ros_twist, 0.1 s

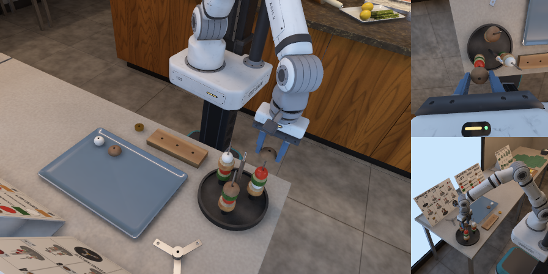R 421 436 208, 0 0 -100, 10 -99 0, 43. Base. Camera 931 534 708, -63 -35 -70, -57 82 10

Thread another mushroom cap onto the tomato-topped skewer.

twist: {linear: {x: 0.001, y: -0.002, z: -0.034}, angular: {x: 0.00, y: 0.00, z: 0.00}}
gripper: {position: 0.039}
cmd_vel: {linear: {x: 0.000, y: 0.000}, angular: {z: 0.00}}
